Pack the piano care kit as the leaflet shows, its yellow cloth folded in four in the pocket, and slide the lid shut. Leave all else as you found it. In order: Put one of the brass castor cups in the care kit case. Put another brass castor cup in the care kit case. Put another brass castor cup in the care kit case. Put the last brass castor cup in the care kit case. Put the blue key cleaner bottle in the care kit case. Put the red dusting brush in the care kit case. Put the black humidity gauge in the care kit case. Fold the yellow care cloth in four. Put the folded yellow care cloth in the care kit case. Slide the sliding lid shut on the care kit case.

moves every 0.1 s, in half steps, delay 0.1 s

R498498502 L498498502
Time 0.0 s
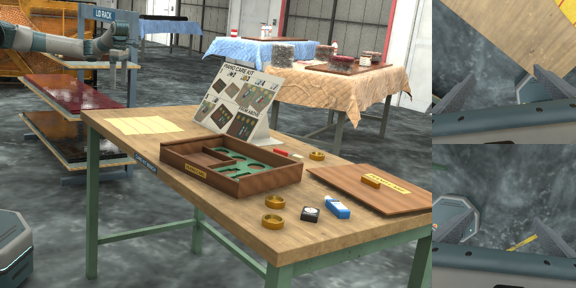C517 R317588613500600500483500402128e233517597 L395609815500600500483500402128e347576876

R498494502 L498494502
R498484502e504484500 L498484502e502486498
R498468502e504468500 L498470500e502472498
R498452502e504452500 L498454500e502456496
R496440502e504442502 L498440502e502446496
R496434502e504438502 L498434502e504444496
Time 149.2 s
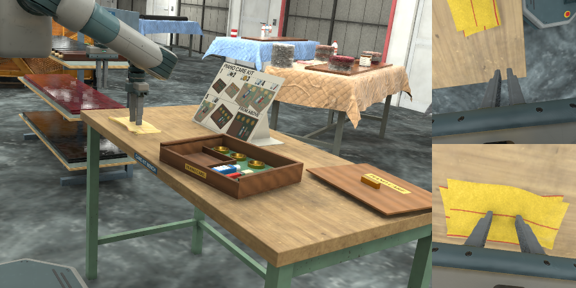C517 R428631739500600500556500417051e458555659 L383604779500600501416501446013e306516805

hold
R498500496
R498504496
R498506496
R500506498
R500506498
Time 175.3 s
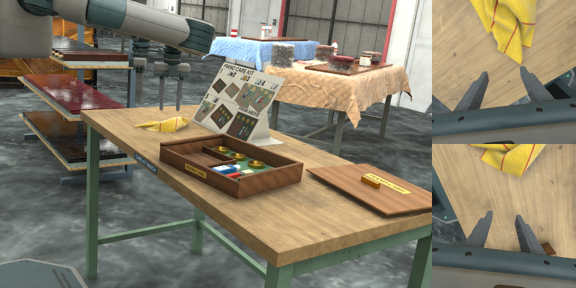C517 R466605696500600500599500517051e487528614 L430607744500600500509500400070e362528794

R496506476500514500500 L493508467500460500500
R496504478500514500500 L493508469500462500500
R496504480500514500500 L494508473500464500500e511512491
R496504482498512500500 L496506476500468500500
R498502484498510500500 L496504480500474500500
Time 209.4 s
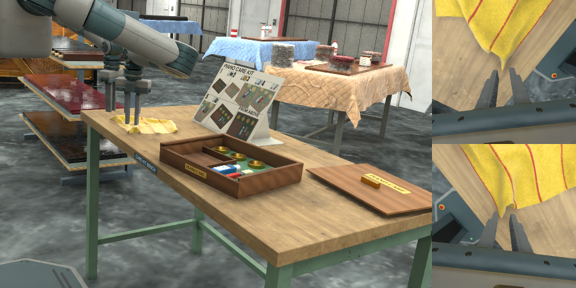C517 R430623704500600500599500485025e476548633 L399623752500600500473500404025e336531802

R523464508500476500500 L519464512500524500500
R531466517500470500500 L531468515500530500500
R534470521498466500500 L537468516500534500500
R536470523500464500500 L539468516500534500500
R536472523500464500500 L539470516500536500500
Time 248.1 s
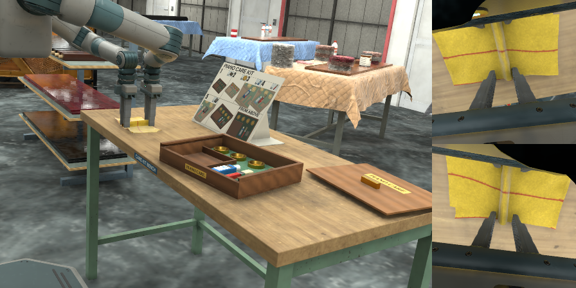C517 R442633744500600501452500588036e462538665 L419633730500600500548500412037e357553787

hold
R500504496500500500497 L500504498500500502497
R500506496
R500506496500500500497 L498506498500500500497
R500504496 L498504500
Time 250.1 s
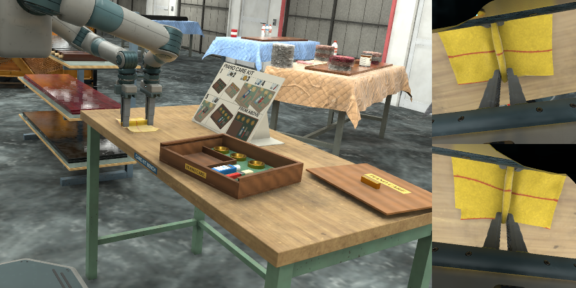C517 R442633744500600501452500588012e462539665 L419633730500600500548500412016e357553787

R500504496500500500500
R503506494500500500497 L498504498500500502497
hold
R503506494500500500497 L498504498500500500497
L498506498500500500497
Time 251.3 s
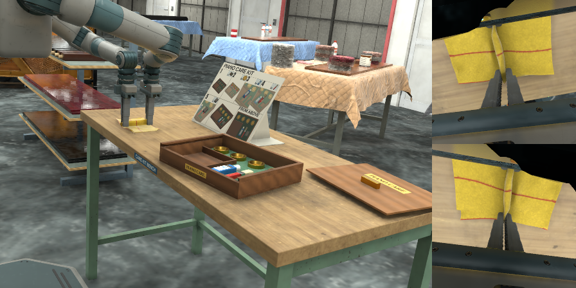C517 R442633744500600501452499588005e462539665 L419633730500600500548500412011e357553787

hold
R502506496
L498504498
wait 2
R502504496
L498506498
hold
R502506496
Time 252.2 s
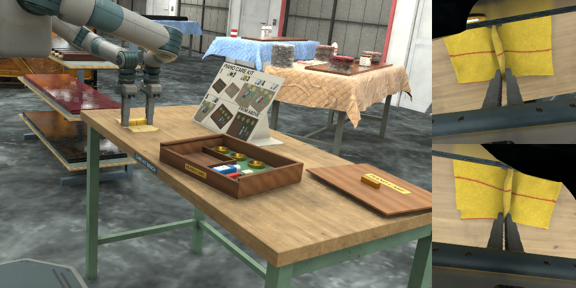C517 R442633744500600500452500588005e462539665 L419633730500600500548500412009e357553787

L498504498
hold
R502504496
hold
hold
R502504496500500500490 L498504498500500500495
L498504498500500500495
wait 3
R502500496 L498502498
R502496496 L498498498500500500490
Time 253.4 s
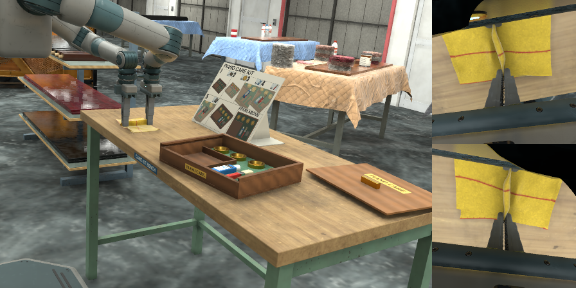C517 R442633744500600501452499588005e462539665 L419633730500600500548500412004e357553787

R502490496 L498490498
R500482496 L498484496
R500476498 L498478496
R498472498 L498474496
R500470498 L498470498
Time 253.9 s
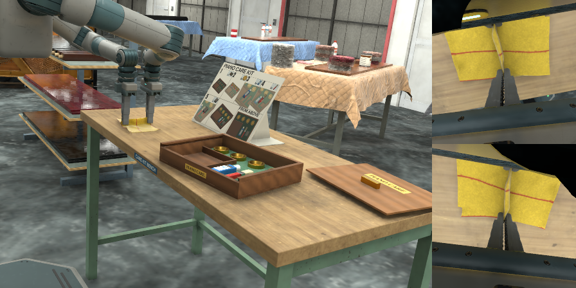C517 R442630744500600500452500588005e463537665 L419630730500600500548500412003e357552787

R500468496 L498468498
R500468498 L498470498
R500470498 L498472496
R500474498 L498474496
R500478496 L498478496
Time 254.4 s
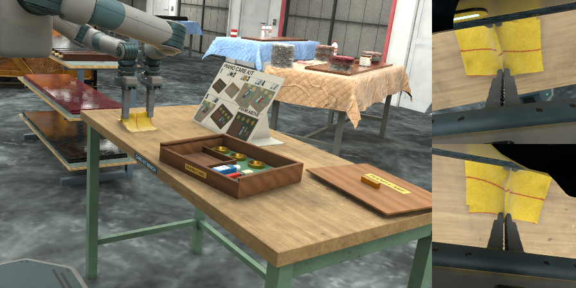C517 R442624744500600500452500588005e464534664 L419624730500600500548500412003e358549789

hold
hold
hold
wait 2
R500490498 L498492498
R500482498 L498482498
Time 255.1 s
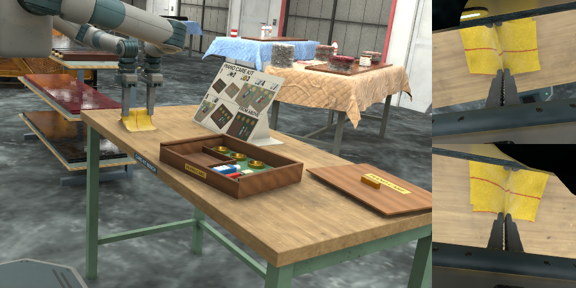C517 R442622744500600500452500588005e465533664 L419622730500600500548500412003e358548789

R502472498 L498472498
R500466496 L498464498
R500458498 L498460498
R500452498 L498456498
R500450498e506468505 L498452498
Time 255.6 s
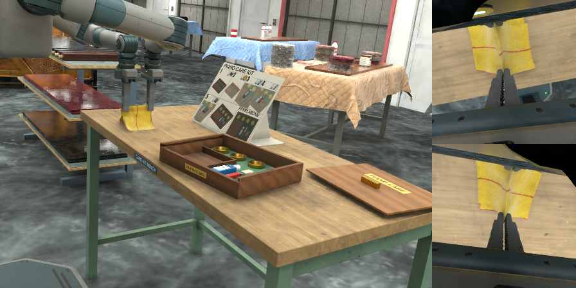C517 R442616744500600500452500588005e466530664 L419617730500600500548500412003e359545790

R500448498 L498450496
R500450498 L498448496
R500450498 L500450496e514468505
R500452496500504500500 L500452496500502502500
R505454494500506500500 L502456496500506502500
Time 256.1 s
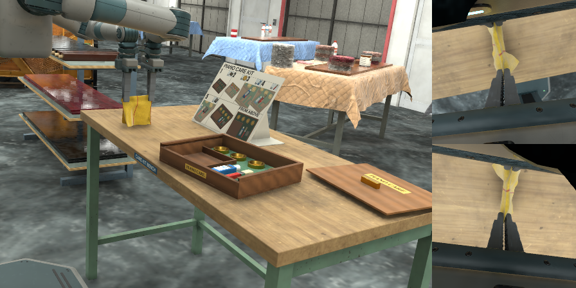C517 R442606744500600500452500588005e468523664 L419606730500600500548500412003e360540791

R511460489500512500500 L504462496500510502500
R515466485500516500500 L506466499500516500500
R518474482500520500500 L508472499500520500500
R522478480500524500500 L510476499500524500500
R525482474500528498500 L514482499500528500500
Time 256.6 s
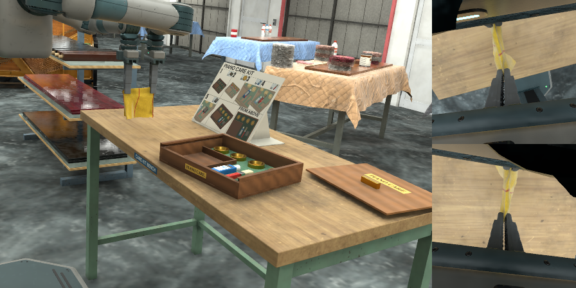C517 R444598742500600500460500592005e470518661 L420598731500600500540500408003e362534792

R529484471500532500500 L516484502500532500500
R529486471500534500500 L518486502500534500500
R529486471500534500500 L520486500502534500500
R525488470500534500500 L520488500502532500500
R525488470500534500500e517490473 L520488500500534500500
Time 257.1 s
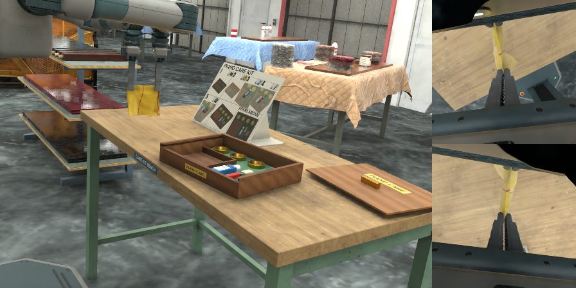C517 R450595737500600500482500598005e474517655 L424595731500600500518500402003e365531792

R525488470500534500500 L520488502500534500500
R525486470500534500500 L522486502500534500500
R523488470500534500500 L522488504500532500500
R523488470500534500500 L522488504500532500500
R523488470500534498500 L524488504500534500500
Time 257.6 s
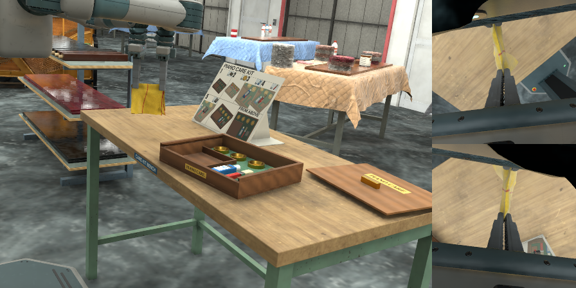C517 R456593731500600500507500600005e478515649 L429593732500600500493500400003e368528791

R521486472500534498500 L524488502500534500500
R521486470500534500500 L526488502500534500500
R519486470500534500500 L526488500502534500500
R519486470498534500500 L528488503502534500500
R517488471498534500500 L528490501502534500500
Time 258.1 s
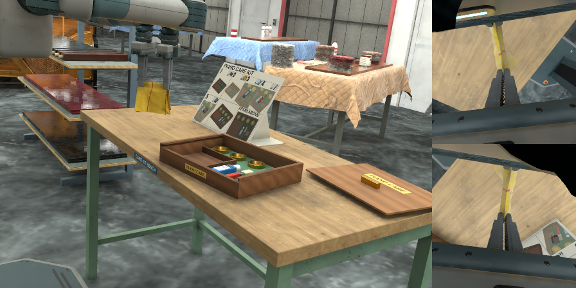C517 R460590725501600501532499595005e481514642 L434590733500600500468500405003e371526789

R517488471500532500500 L528488501500534500500
R517488471500532500500 L530488501500532500500
R515488471500534500500 L530486501500532498500
R515488471500534500500e508492481 L530486501500534498500
R513488473500534500500 L530486501500534500500
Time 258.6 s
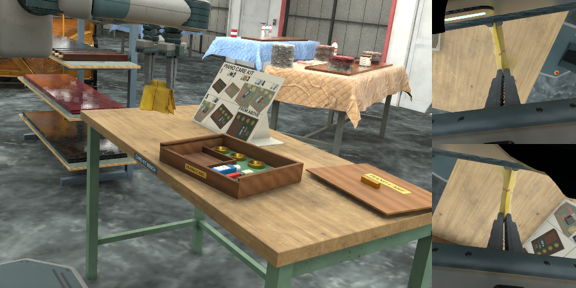C517 R464588719501600500555500584005e484513637 L441588734499600500446500416003e376524787

R513486473500534500500 L530486501500534500500
R510488475498534500500 L532488499502532500500
R510488477498532500500 L532488499502532498500
R510490479498528500500 L530488501502530500500
R510490483500526500500 L526488500500526500500
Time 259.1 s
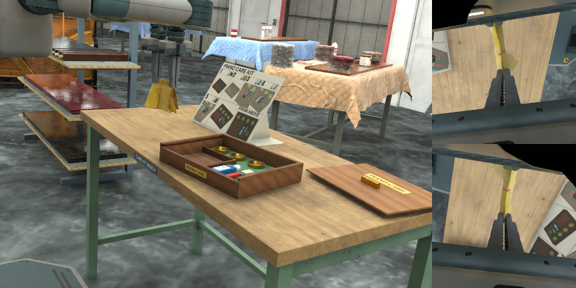C517 R467586714501600500574500567005e485511631 L448586734500600500426500432003e380521784

R507492485500522500500 L520490500500522500500
R505494488500518500500 L516492500500516498500
R501496492 L508496499500510498500
hold
hold
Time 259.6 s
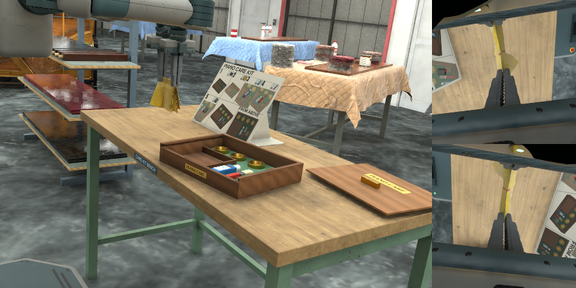C517 R469584712500600500583500556005e486511628 L453584734500600500417500444003e383519782

R498498498
hold
hold
hold
R491496491 L488498495
R481496486 L479500488
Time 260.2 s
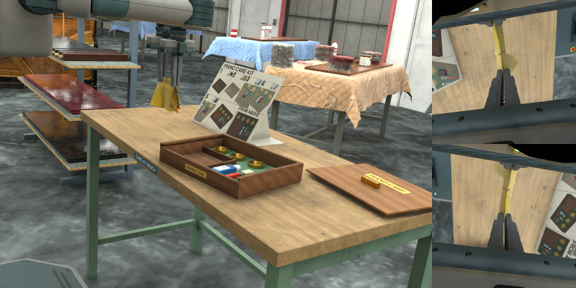C517 R469584711500600500584500555005e486511628 L453584734500600500416500445003e383520782

R468496479 L466500481e493500505
R460498472 L458500476e491500507
R453500465e503498488 L450500471e491500507
R447502463 L445500467
R443502461 L441500464
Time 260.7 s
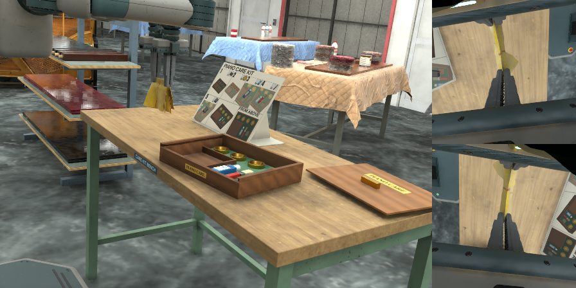C517 R462584707501600500584499555005e487511626 L446585729501600500416501445003e381520784

R440502458 L437500462
R440502456 L435502462
R440502456 L435502460
R440500458 L437500460
R440500458 L439498462
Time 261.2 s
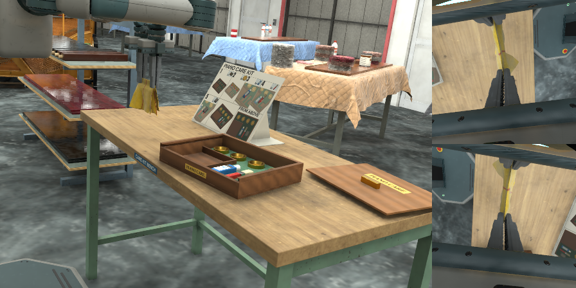C517 R449585698501600500584499555005e488512623 L433585721501600500416501445003e379521786

R440500458 L439498462
R438502458 L439498460
R440502458e500500504 L437500460
R441502460e497498510 L439500460
R445500465e497504510 L443502462
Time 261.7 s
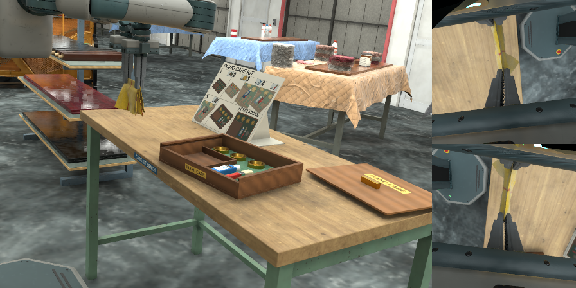C517 R438586691501600500584499555004e488513623 L422585713501600500416501445003e378523786

R451498467e497504510 L451500467
R458500472e495506512 L458500474
R468500479e497506508 L466500479
R479498486 L477500486
L487500493
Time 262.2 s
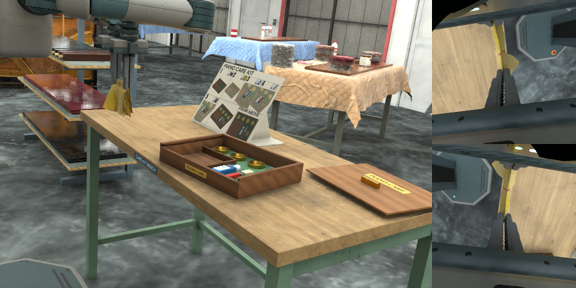C517 R427586684501600500584500555004e487513625 L412585707501600500416501445003e379524784

hold
hold
hold
B500499500
B500494501
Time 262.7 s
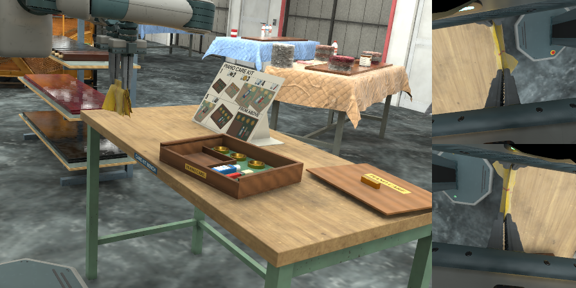C517 R427586684500600500584500555004e487513625 L411586706500600500416500445003e380525784

B499485503
B499476504
B499468505
B499460506
B498452508
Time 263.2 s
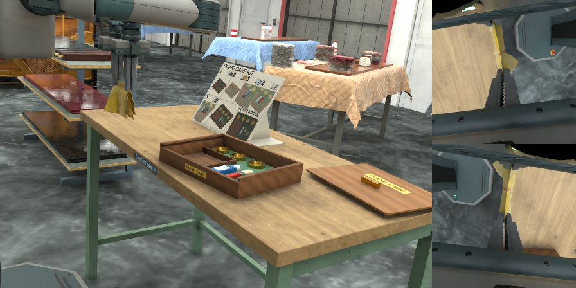C517 R432586675500600499583500556004e492513619 L416586698501600500417500444003e383525777

B498446510
B498441510
B498437510
B497433511
B497431512
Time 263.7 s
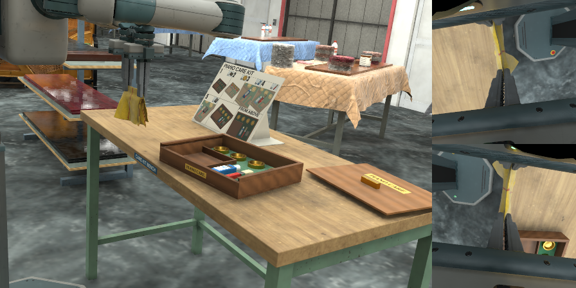C517 R447586653500600500581500559004e508513599 L430586674501600500419500441003e394525753

B498430512
B498429512
B497430512
B497432512
B498436511
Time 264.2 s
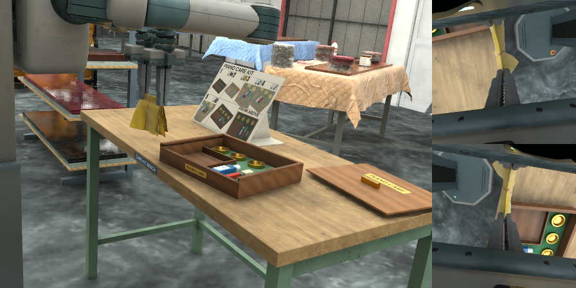C517 R465586628500600500578500562004e530513575 L447586649500600500422500438003e409525724

B498440510
B498446509
B498452508
B499458507
B499466506
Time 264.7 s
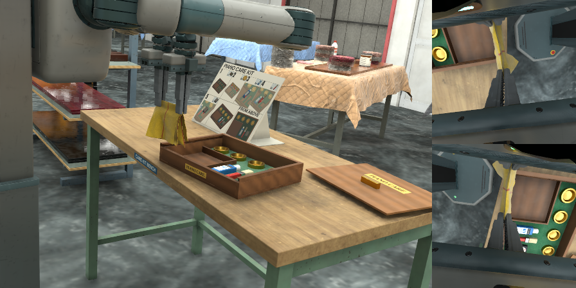C517 R482586606500600500576500565004e549514556 L464586626500600500424500435003e422525700

B499474504
B499483503
B499492502
hold
hold
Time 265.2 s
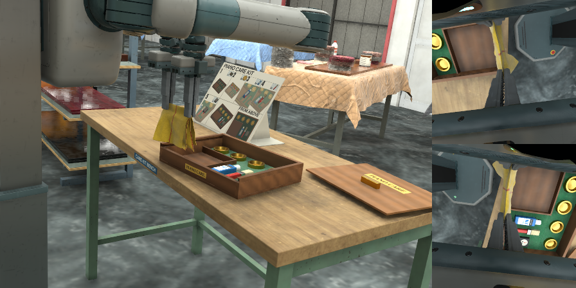C517 R489586597500600500575500566004e556513549 L470586617500600500425500434003e427525691

hold
hold
hold
hold
R498498498
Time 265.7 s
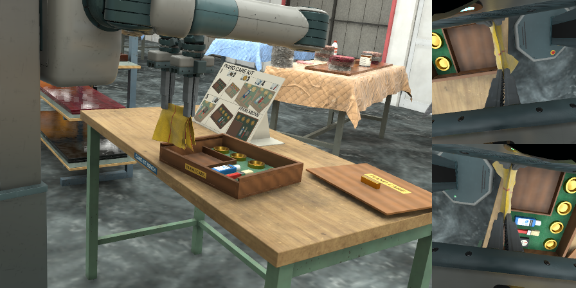C517 R488586598500600500575500566004e556513549 L470586618500600500425500434003e427525691

hold
hold
hold
R498504498 L498504498
R496510498 L496512498
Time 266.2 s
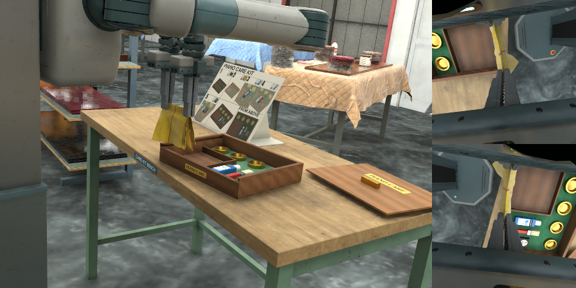C517 R488586598500600500575500566004e556513549 L470586618500600500425500434003e427525691

R496518496 L494518495
R496520496498500502500 L494522497498500502500
R496522496 L496524498
R496524498498500504500 L496526498498500504500
R496526496498500504500 L496526498498500504500
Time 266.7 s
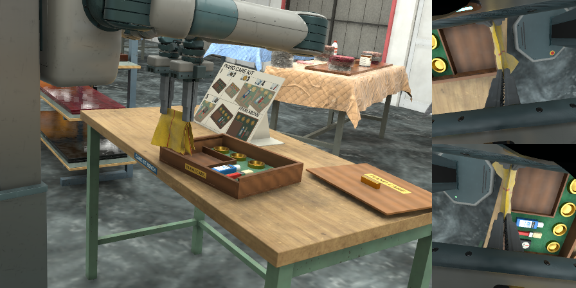C517 R488590598499600499575501566004e556516549 L469590618499600499425499434003e426528690

R498528496498500504500 L496526500498500504500
R498528498496500504500 L498526500496500504500
R500530498496500504500 L498526502496500504500
R504528502493500505500 L504528504495500506500
R509526507493500507500 L509528509493500507500
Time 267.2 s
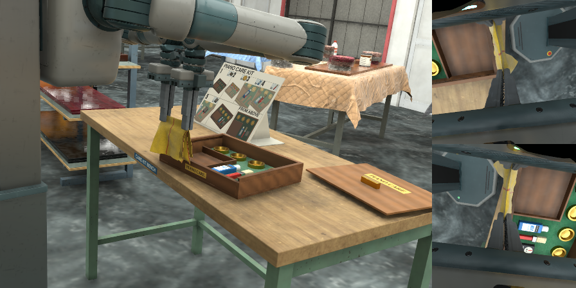C517 R488596597496600496575506566004e556521548 L469596618496600496425495434003e425532690

R519526512491500509500 L517528514491500509500
R525528516491500511500 L520528520491500511500
R528526521491500511500 L526526523489500513500
R528524523489500513500 L528524525489500513500
R526524525489500513500 L528522525489500513500
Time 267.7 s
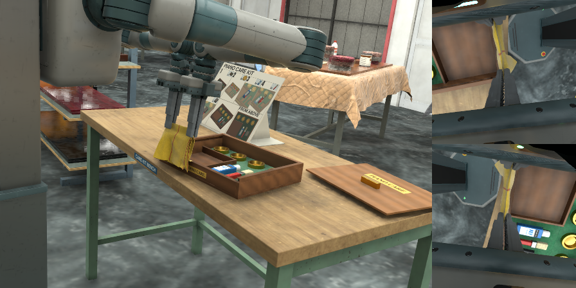C517 R492602601488599489574516565004e556525546 L473603621488599489426484435003e423535690

R526524525487500513500 L526522525489500513500
R524522524487500513500 L526522525489500513500
R526520523487500515500 L528522523487500515500
R526522523487500515500 L528522523487500515500
R528522525487500515500 L528522525487500515500
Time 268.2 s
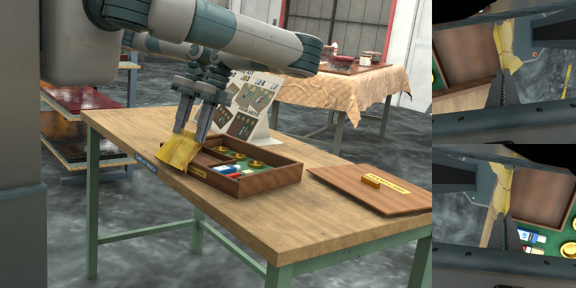C517 R497607606479596480572529563004e554529547 L479607626479596481428471437003e424538689

R526522525489500515500 L528522525489500513500
R524522522489502513500 L526522523489500513500
R522524520491500511500 L524524522491500511500
R524526518491500509500 L522524520491500511500
R522526518491500509500 L522526520491500509500
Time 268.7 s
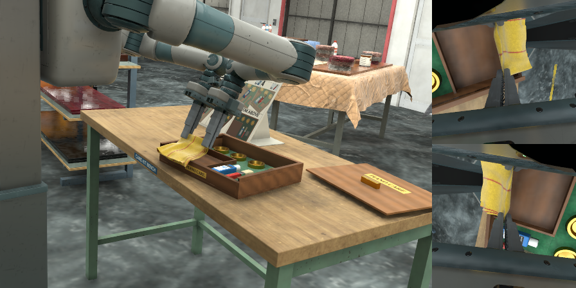C517 R503613612468590471567544560004e551534552 L486613632468590471433457440003e429541685

R520526518491500509500 L520524520491500509500
R518524518491500507500 L520524520493500507500
R520522518493500507500 L520524520495500508500
R520522518495500506500 L520524518495500506500
R520522518495500506500 L520522518495500506500
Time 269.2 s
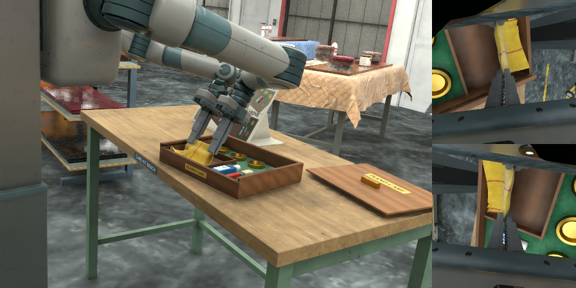C517 R508619616461585465564552556004e547538558 L491619637462586465436448443003e434544680

R519520516496500504500 L521520516496500504500
R517518514496500504500 L519518516498500504500
R515518513e479504530 L517518514498500504500
R515516513498500502500 L513516511
R515514513 L511514509
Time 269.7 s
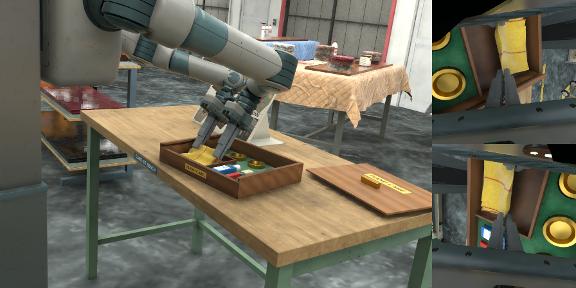C517 R513624620458583462562556555004e542541563 L495623641459583462438444445003e440546675

R513512511 L511512509500500502500
R511510509500500502500 L509510511
R509508509 L507508509
hold
R502502500
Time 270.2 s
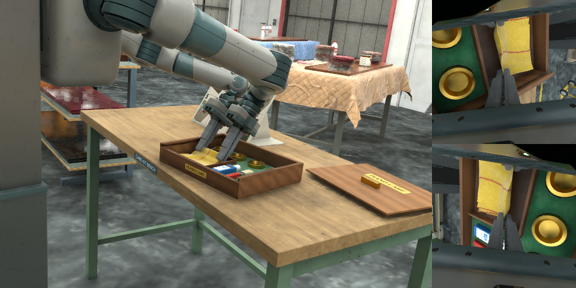C517 R516626623457582462561557554004e539542567 L498626643458582462439443445003e444547671

hold
L498498498
hold
R498498498498500500500
hold
L498498500
L496498502
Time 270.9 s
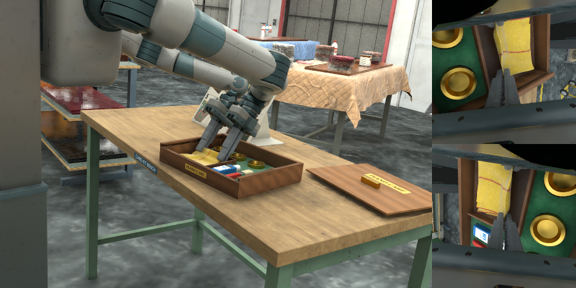C517 R516627623457582461561558554004e538542568 L498626643458582462439443445003e444547671

hold
L496498500
hold
hold
R498490496502500498500 L496490498500502498500
R496482496504500496500 L494482497502502496500
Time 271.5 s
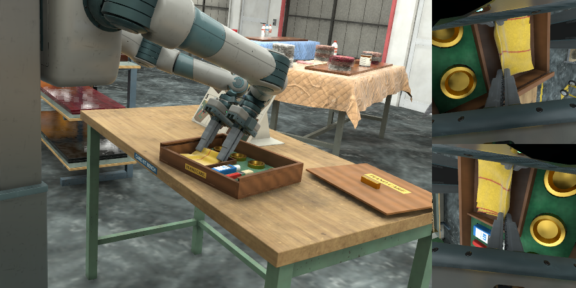C517 R516627623457582461561558554004e538542568 L498626643458582462439443445003e444547671

R497474494505500494500 L494472495505500494500e492480517
R497470492505500492500 L494468495507500495500
R495466491507500493500 L493464493507500493500
R495462491507500491500 L493464493507500493500
R493460489509500491500 L489462491507500491500
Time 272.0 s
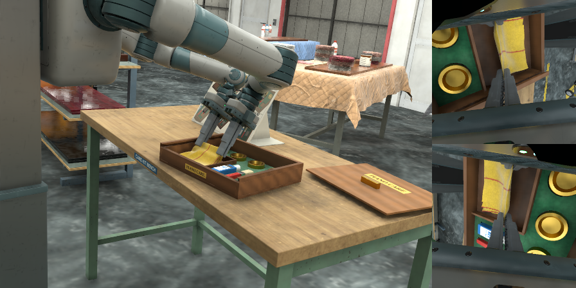C517 R515622622461585465564553556004e543539564 L497622643461585465436448444003e441544675

R489456489509500491500 L487458491509500491500
R487454487509500489500 L485454489509500489500
R485452485509500489500 L483452488511500489500
R483448484511500487500e525462474 L481452484511500487500
R482448482511500487500e525460472 L479450484511500487500
